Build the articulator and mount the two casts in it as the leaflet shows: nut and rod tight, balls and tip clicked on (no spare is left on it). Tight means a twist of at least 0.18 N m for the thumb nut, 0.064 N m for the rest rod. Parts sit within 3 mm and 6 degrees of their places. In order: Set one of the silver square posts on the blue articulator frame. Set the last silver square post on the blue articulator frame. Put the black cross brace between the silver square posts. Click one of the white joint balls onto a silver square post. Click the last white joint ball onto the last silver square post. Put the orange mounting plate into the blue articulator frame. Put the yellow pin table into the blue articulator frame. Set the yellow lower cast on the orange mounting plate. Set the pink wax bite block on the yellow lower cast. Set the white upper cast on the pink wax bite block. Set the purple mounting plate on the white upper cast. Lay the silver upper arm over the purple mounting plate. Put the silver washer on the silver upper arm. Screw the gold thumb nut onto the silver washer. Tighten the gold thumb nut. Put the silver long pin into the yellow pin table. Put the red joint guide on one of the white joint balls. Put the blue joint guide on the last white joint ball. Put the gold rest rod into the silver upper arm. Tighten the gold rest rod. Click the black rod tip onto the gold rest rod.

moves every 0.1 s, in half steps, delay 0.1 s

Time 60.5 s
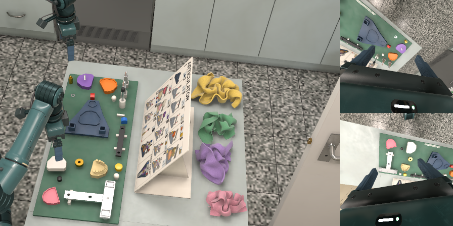C549 R449827497501600499464501593110e420803434 L442825599502600499464502593110e382786639

hold
B502502495
B507506483
B514512468
B520518453
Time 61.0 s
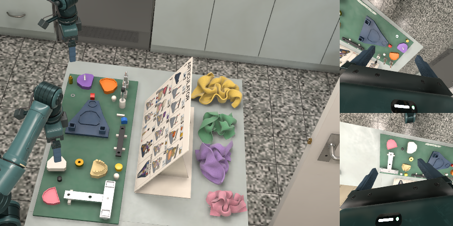C549 R448827494501600499469501595110e416803433 L446825597502600499468502595110e389786640

B525522442
B528525434
B530526430
B529524432
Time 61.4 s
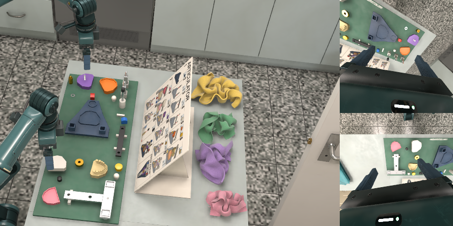C549 R446827487501600499487501599110e403803432 L464825588501600498487502599110e416786641

B526522439
B522519448
B516515460
B510509476
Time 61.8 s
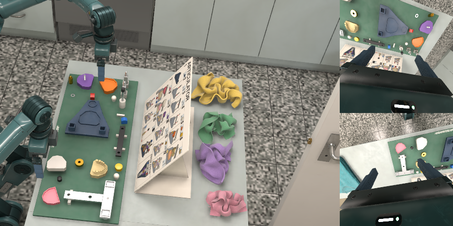C549 R444827480500600499503501600110e392803434 L477825578501600498503502600110e438786637

hold
hold
hold
hold
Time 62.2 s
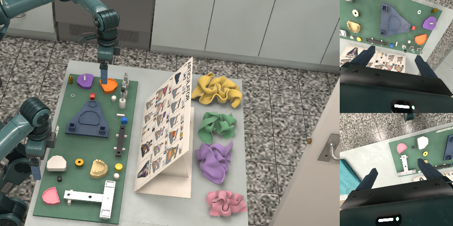C549 R443827480500600499505501600110e391803434 L478825576501600498504502600110e440786637

hold
L507512513500500500460
L514524529500500500460
L522538545500500500460
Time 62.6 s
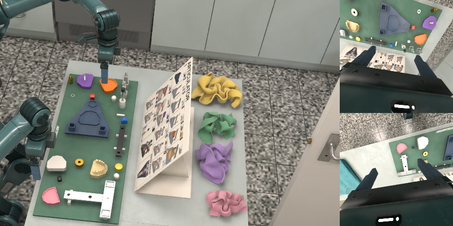C549 R443827480500600499505501600110e391803434 L480828580501600498504502600093e440787639

L527546554500500500460
L531550558500500500460
L532552561500500500460
L534552562500500500463
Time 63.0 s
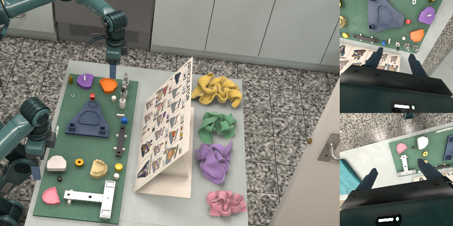C549 R443827480500600499505501600110e391803434 L486838591501600498504502600062e439794647

L534550562
L530556555
L524562546
L515564528
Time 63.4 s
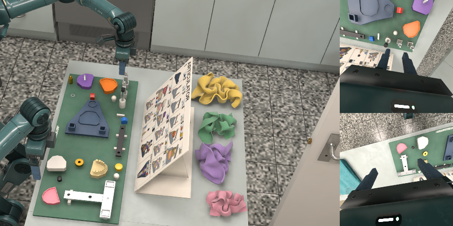C549 R443827480500600499505501600110e391803434 L492850603501600498505502600034e439800652

L506562514
L501548503
L502532501
L501516498
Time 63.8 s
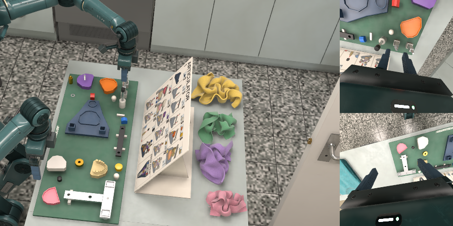C549 R443827480500600499505501600110e391803434 L493861605501600498504502600034e439805653

hold
hold
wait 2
L500512500
L500526500500498500500
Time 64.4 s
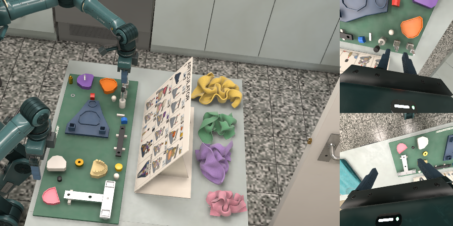C549 R443827480500600499505501600110e391803434 L493861605501600498504502600034e439806653

L500538500e500510500
L500542500
L498542499
L497538501
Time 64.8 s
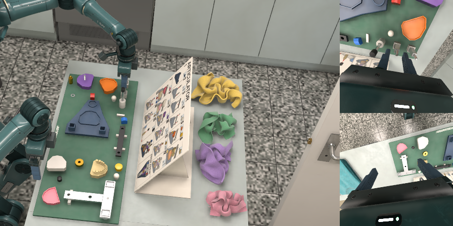C549 R443827480500600499505501600110e391804434 L493870605501600498504502600034e439809653

L499530502
L500520500
L500510500
hold
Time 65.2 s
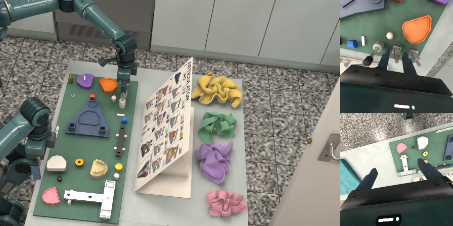C549 R443827480500600499505501600110e391804434 L493875605501600498504502600034e439811653

hold
L500500500500500500466
hold
hold
hold
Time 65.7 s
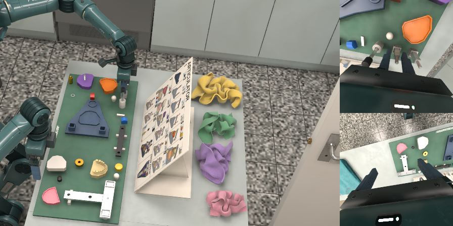C549 R443827480500600499505501600110e391804434 L493875605501600498504502600019e439811653

hold
hold
hold
hold
L500482500
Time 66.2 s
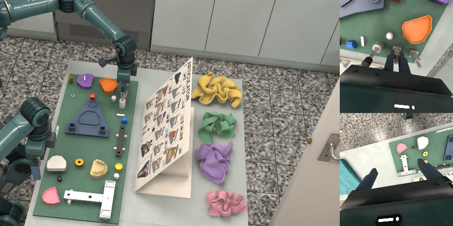C549 R443827480500600499505501600110e391804434 L493875605501600498504502600013e439811653

L500460500
L495440497
L483434489
L461450476
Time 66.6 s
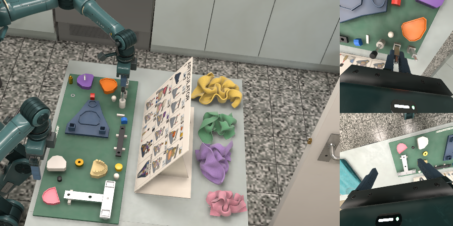C549 R443827480500600499505501600110e391804434 L491864604501600498504502600013e438806654

L438470463
L427486454
L426494452
L434498445e503486490
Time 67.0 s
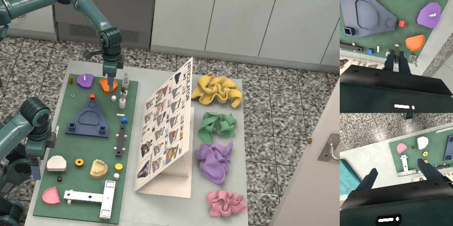C549 R443827480500600499505501600110e391804434 L477860595502600498504502600013e437804656

L443500436
L446500429
L450500426
L451500424
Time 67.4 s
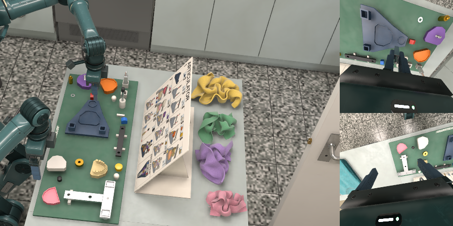C549 R443827480500600499505501600110e391804434 L465860580501600498504502600013e440801649

L452500425
L450502426
L451504429
L456508436
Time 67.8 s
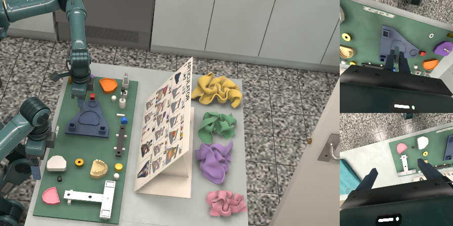C549 R443827480500600498505502600110e391804434 L454861564501600498504502600013e444801637

L467512450
L481522471
L494526490
L500518500
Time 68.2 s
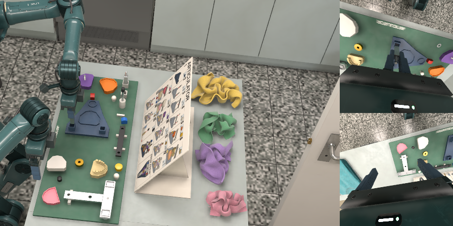C549 R443827480500600499505501600110e391804434 L449865557501600498504502600013e445803631

L500506500
hold
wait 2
L499502502
L496502503
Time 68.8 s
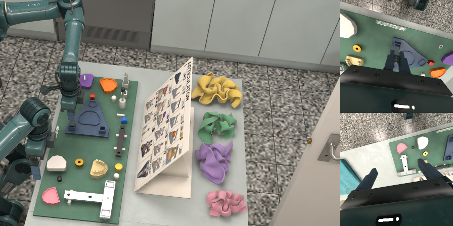C549 R443827480500600499505501600110e391804434 L449866557501600498504502600013e445803631

L496504503e499494502
L496506503
L497506501
L499506502
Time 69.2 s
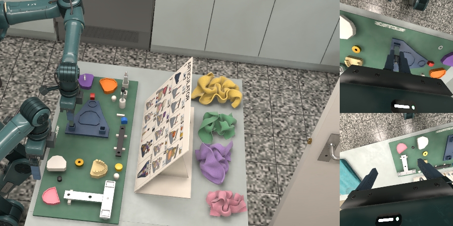C549 R443827480500600499505501600110e391804434 L448867557501600498504502600013e445803631

L500506500
L500508500
L500508500
L497510501
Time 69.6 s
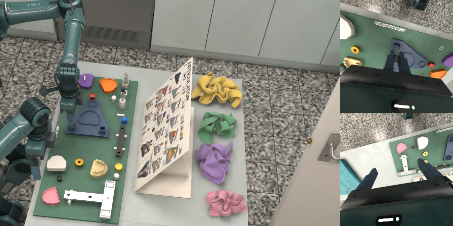C549 R443827480500600499505501600110e391804434 L449868557502600498504502600013e445803631

L497508501
L497508501
L497510501
L497510501
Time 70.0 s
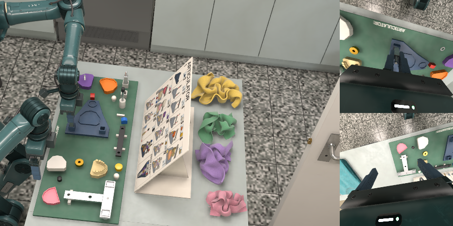C549 R443827480500600499505501600110e391804434 L449870557502600498503502600013e445804631

L497510501
L497508501
L499508502
L499508502
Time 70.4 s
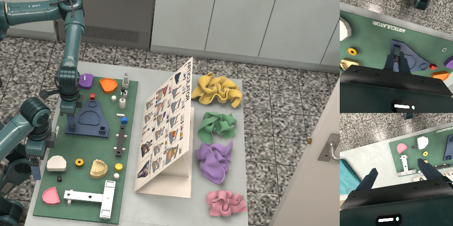C549 R443827480500600499505501600110e391804434 L449872557502600498504502600013e446805631

hold
hold
L497506501
hold
L500500500
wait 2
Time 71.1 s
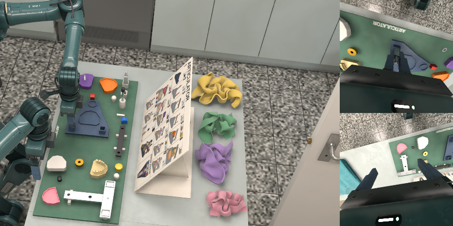C549 R443827480500600499505501600110e391804434 L449872557501600498504502600013e446805631

hold
hold
hold
L497500501500500500521
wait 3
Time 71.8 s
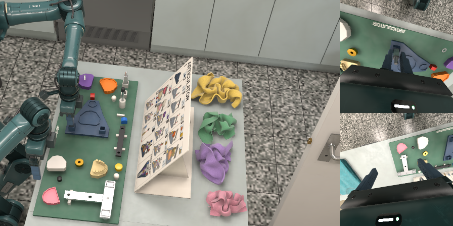C549 R443827480500600499505501600110e391804434 L448872557501600498504502600034e446805631

hold
hold
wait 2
L500478500
L500454500
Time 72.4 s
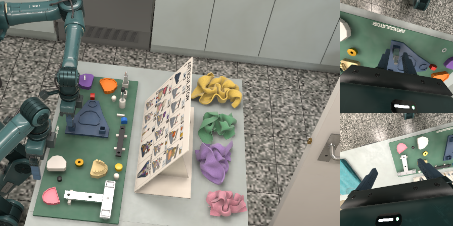C549 R443827480500600499505501600110e391804434 L448870557501600498504502600034e446805631

L501432503
L505424507
L523440529
L539466553
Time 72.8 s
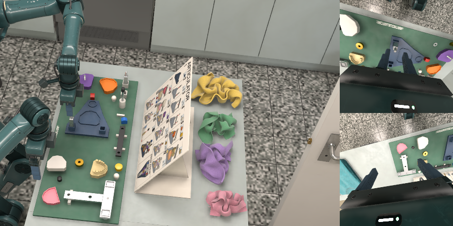C549 R443827480500600499505501600110e391804434 L450856560501600498504502600034e444798635

L549486567
L554496571
L555500574
L556500575
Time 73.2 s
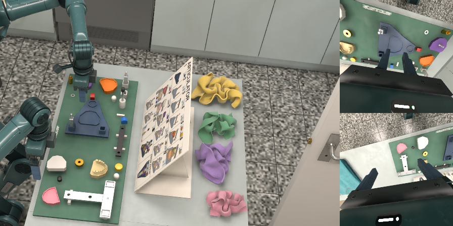C549 R443827480500600499505501600110e391804434 L462854575501600498504502600034e441799647

L555500574e483502543
L554500576
L555500574
L555504574
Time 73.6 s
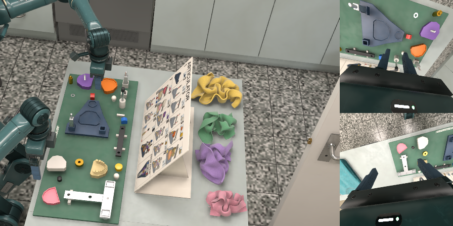C549 R443827480500600499505501600110e391803434 L475854594501600498504502600034e437801656

L555504574
L555502574
L556502575
L556502572
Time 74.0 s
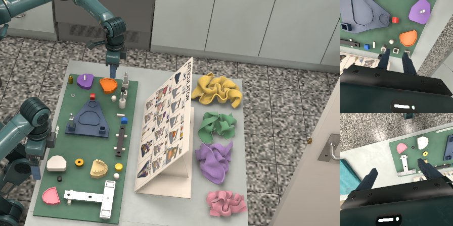C549 R443827480500600499505501600110e391804434 L485855608501600498504502600034e435803660

L547510562
L537518547
L521526526
L507528508
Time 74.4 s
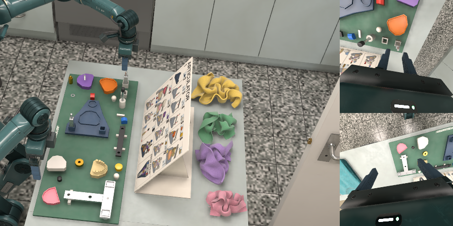C549 R443827480500600499505501600110e391803434 L493859618501600498504502600034e435805661

L500518500
hold
hold
hold
L500512500
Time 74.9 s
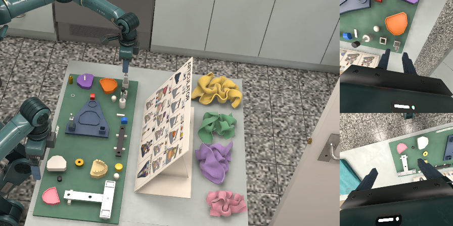C549 R443827480500600499505501600110e391803434 L493861618501600498504502600034e435806661

L500526500
L499540502
L499546502e499512502
L499546502
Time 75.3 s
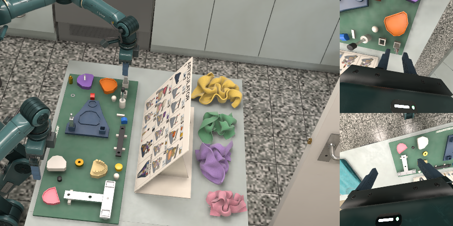C549 R443827480500600499505501600110e391804434 L493868619501600498504502600034e435809661

L500538500
L502530501
L502522501
hold
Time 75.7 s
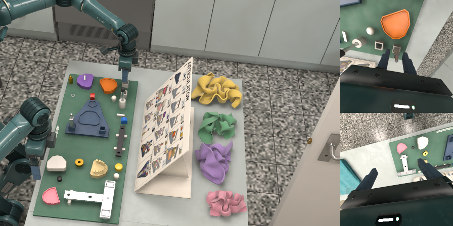C549 R443827480500600499505501600110e391804434 L493875619501600498504502600034e435812661

hold
L500500500
hold
L500500500500500500466
hold
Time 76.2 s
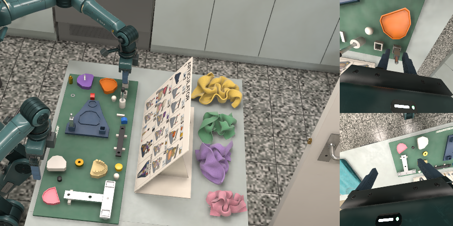C549 R443827480500600499505501600110e391804434 L494876619501600498504502600029e435812661

hold
hold
hold
hold
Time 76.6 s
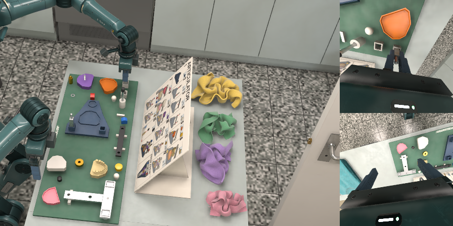C549 R443827480500600499505501600110e391804434 L494876619501600498504502600013e435812661

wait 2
L497478501
L496454500
L493434492
L487428482
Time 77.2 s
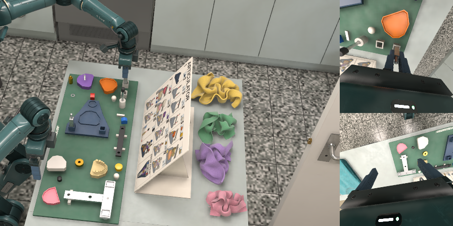C549 R443827480500600499505501600110e391804434 L493867618501600498503502600013e434808662

L470446461
L456476440
L449492428
L451496424
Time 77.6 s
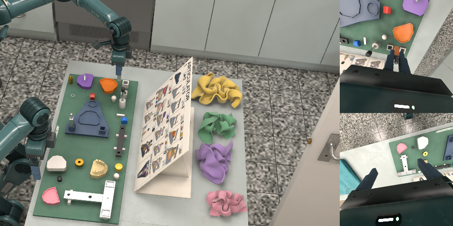C549 R443827480500600499505501600110e391804434 L484860607502600498504502600013e435805660

L464500420e519490467
L478502413
L489502410
L493502411
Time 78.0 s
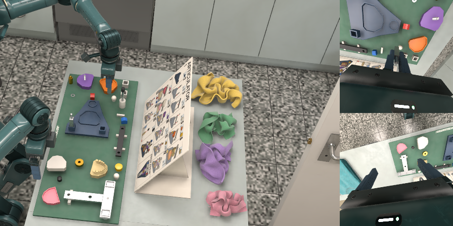C549 R443827480500600499505501600110e391803434 L479860589501600498504502600013e440803651

L492500409
L490498408
L490498408
L492502413
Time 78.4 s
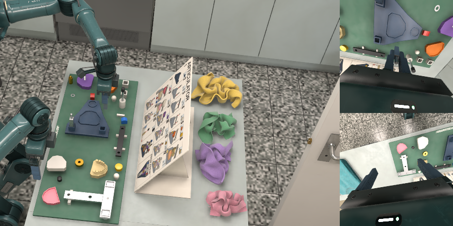C549 R443827480500600498505501600110e391803434 L477860566501600498504502600013e445803635

L494510423
L496518440
L498526468
L498528490e501506489
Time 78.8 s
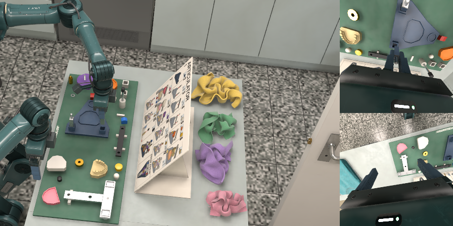C549 R443827480500600499505501600110e391803434 L476863556501600498504502600013e446806623

L500518500
hold
hold
hold
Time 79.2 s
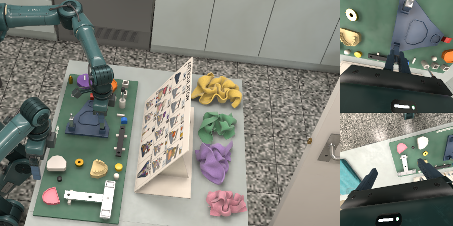C549 R443827480500600499505501600110e391804434 L476865556501600498504502600013e446806623

hold
L500502500
L502504501
L502506501
L500506500
L500508500
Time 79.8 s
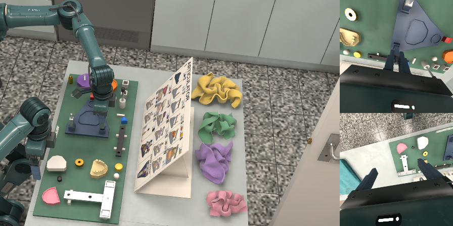C549 R443827480500600499505501600110e391804434 L476867556501600498504502600013e446806623

L500508500
L501508498
L501508498
L500508500
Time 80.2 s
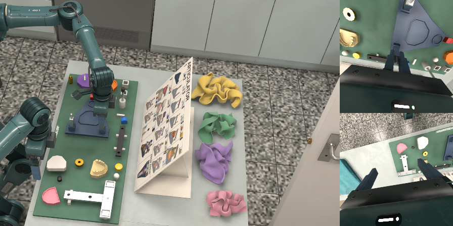C549 R443827480500600499505501600110e391804434 L476868556501600498504502600013e447807623

L498508499
L498508499
L500508500
L500508500
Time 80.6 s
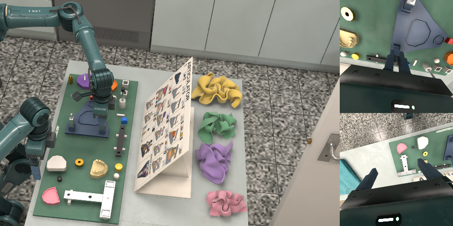C549 R443827480500600499505501600110e391804434 L476870556501600498504502600013e447808623

L500508500
L500508500
L500506500
L500504500
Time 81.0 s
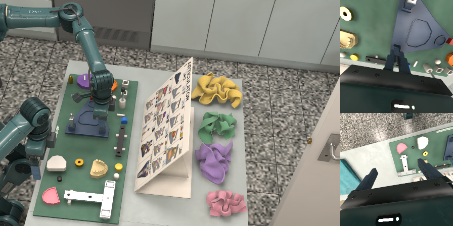C549 R443827480500600499505501600110e391804434 L476872556501600498504502600013e447809623

hold
hold
L500502500500500500521
hold
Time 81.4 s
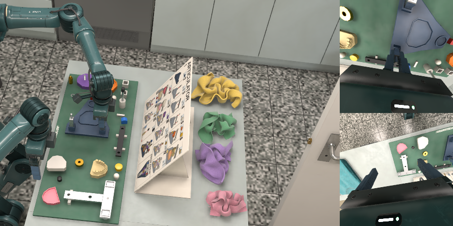C549 R443827480500600499505501600110e391804434 L476872556501600498504502600013e447809623

hold
L500500500
hold
hold
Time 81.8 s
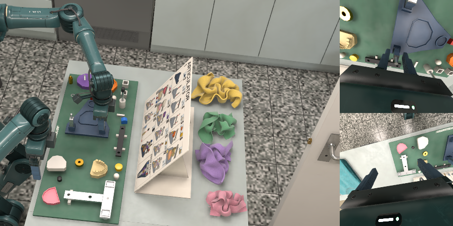C549 R443827480500600499505501600110e391804434 L476872556501600498504502600034e447809623

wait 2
R505502507500504500460 L500478500
R513506515500510500460e509488504 L500454500
R519510521500514500460 L500432504
R521512524500518500460 L500426509500498500506
